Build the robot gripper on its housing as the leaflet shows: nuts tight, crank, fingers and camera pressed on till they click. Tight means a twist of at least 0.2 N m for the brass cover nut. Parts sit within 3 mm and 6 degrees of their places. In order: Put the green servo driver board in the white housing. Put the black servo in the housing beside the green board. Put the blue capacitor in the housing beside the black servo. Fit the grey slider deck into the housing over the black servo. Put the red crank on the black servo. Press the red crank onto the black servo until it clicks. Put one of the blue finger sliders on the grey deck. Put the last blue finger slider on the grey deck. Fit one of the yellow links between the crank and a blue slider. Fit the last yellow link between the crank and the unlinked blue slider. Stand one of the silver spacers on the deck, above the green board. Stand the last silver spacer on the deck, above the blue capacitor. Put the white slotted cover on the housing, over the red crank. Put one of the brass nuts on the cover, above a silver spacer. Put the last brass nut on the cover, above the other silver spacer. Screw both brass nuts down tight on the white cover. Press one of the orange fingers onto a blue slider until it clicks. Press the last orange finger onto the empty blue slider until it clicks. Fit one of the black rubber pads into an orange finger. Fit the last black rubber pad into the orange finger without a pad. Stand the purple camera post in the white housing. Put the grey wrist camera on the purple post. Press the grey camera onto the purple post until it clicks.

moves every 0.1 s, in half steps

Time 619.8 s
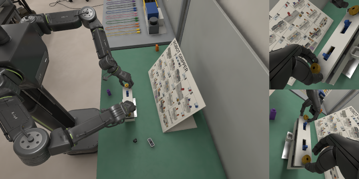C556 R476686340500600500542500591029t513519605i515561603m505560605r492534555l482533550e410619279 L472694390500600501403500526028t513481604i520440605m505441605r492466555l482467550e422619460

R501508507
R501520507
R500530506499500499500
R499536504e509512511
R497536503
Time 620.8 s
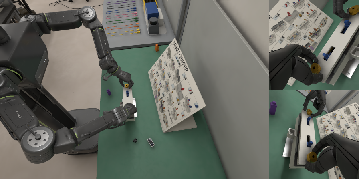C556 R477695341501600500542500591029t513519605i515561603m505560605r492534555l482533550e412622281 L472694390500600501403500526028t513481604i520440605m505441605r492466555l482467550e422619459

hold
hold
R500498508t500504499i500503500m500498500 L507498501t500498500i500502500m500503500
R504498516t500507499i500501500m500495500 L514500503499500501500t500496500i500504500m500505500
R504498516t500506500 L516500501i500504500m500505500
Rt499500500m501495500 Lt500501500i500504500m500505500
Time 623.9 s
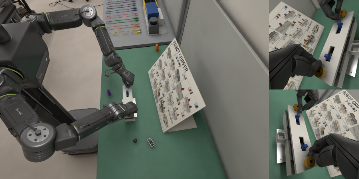C556 R479694343500600500564500577000t510547598i521541601m507547608r491535548l482535543e413616282 L476694390501600500413501549000t528455598i520458605m504466602r492465548l482466544e422618461

R486488492t503483506i499510504m499504497r500499507l500499504 L476486502t489516507i500491501m501484503r500501506l501502505
R487482493t503479507i500510504m499504497r500499504l500499505 L479480502t489519507i501489500m501483502l500501504
R489476494t503474508 L484474501501500501500t488521507i500495499m500487501r500500503
R489468494t504469508i500503501r500500502l501499502e500496497 L490468504t485524507m500493500r500500502l500500501e500476500
R486462497t503467507e496486496 L492466509t485523506m500499500l500500501e500472497
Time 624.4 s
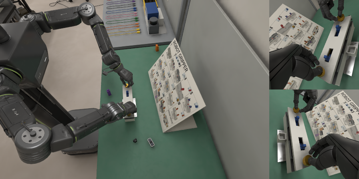C556 R477690342500600500564500577013t514526604i520552605m505552605r491534554l482533549e412614281 L473690389500600500413500549013t516473604i520449605m506446605r492466554l482467548e421615463

R494468503t502481503 L496468504t486514502m500502500l500500501e501476496
R503476503t499502500r500500501 L501476501t497499500r500501501l500500501
Rt498510499 Lt502493499l501500501
R499492501t498510499
Rt499506499 Lt503496499
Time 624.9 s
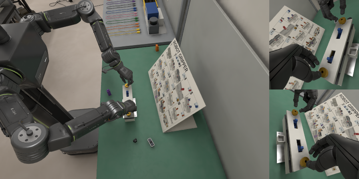C556 R478687342500600500564500577015t513524605i520552605m505552605r492534555l482533550e412612280 L474687390500600500413500549014t511475605i520449605m505448605r492466556l482467550e421612463

hold
Lt501499500
R497498500500498500500t500497500i500503500m500503500 L497500503t500504500i500495500m500496500
R496498499500490500500t500492500i500508500m500508500 L494500503500490500500t500508500i500491500m500492500
R491498494500478500500m500507500 L490500504500478500500
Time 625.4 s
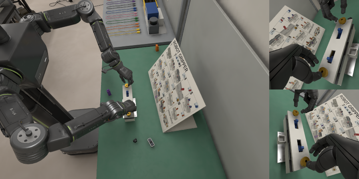C556 R478687342500600500562500578023t512522604i520557605m505557605r492534555l482533550e411612280 L474687390500600500412500548023t512478604i520443605m506442605r492466556l482467550e421612463

R491498494500462500500 L489498506500462500500
R493498496500452500500 L492498506500454500500
R496498501501460499500 L494498503499460499500
R497498503
hold
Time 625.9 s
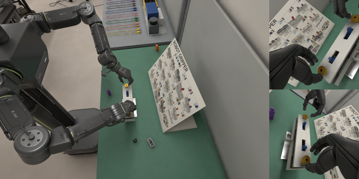C556 R477687341500600500543500590028t512519604i520560605m505560605r492534555l482533550e411617280 L473687390500600500404500526028t512481604i520440605m505440605r492466556l482467550e422614461

R497498503500496500500
hold
hold
R497502500 L497502500501500501500
R497508500 L499508501
R497520500 L499520501
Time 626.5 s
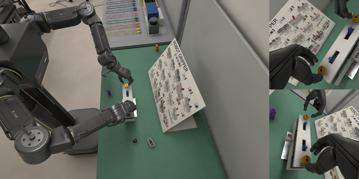C556 R477687341500600500542500591028t512519604i520560605m505560605r492534555l482533550e411618280 L473687390500600500403500525028t512481604i520440605m505440605r492466556l482467550e422614461

R499530501 L499530501
R499536501 L499534501
R499534501 L496534501e501518493
R497528500 L497528503
R496520501 L496520501
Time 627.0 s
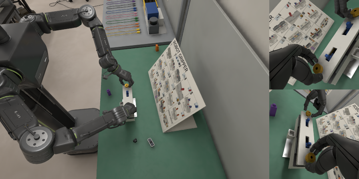C556 R477693341500600500542500591028t512519604i520560605m505560605r492534555l482533550e412621281 L473693390500600500403499525028t512481604i520440605m505440605r492466556l482467550e422617460

hold
R497504503 L497506500
hold
hold
hold
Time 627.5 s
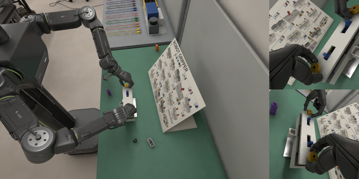C556 R477695341500600500542500591028t512519604i520560605m505560605r492534555l482533550e412622281 L473695390500600500403499525028t512481604i520440605m505440605r492466556l482467550e422618459

hold
R501496510t500505500i500495500m500495500 L507498501500502500500t500496500i500504500m500505500
R504496518499502499500 L514498500499502499500
R504496518i500495500m500495500 L514498500t500496500i500504500m500505500
Rt501500500i500495500m500495500 L510498501t501500500i500504500m500505500
Rt501502500i500495500m500495500 Li500504500m500505500
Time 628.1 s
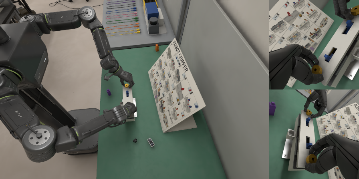C556 R477694343500600500543500590023t512517605i520553605m505552605r492534555l482533550e413621283 L474694389500600500404500526025t512484605i520446605m505447605r492466556l482467550e422619459

Ri500494500m500495500 Lt500497499i500504500m500505500
Ri500494500m500495500 Lt500497499i500504500m500505500
Ri500494500m500495500 Li500504500m500505500
Ri500494500m500495500 Lt500497500i500504500m500505500
Rt501516497i499495498m500496498 Li500504500m500501500
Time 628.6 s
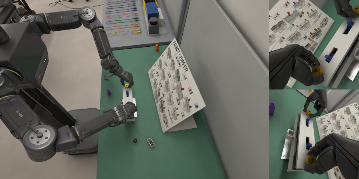C556 R478694343500600500543500590019t512515605i521546606m506547606r492534555l482533550e413621283 L475694390500600500404500526021t513486605i520452605m506453606r492466556l482467550e422619459

Rt503534488i496488493m499488492r500500498l500500499 Li500505500
R499500501500502500500t506549475i494481488m498481487l500500498 L499498501500502500500i500505500
R500498503500514500500t508551471i495478487m497479486r500500498 L499498501500514500500t500494499i500503500m500502499
R501498504500528500500m497479486r500500498l501500498e507478504 L499500501500528500500t502476494i498508496m499510495r500500499l500500499
R503498503500540500500t508549472r500500498l501501498 L499500501500540500500t504460484i496515491m498518489r500500497l500500498e499488507
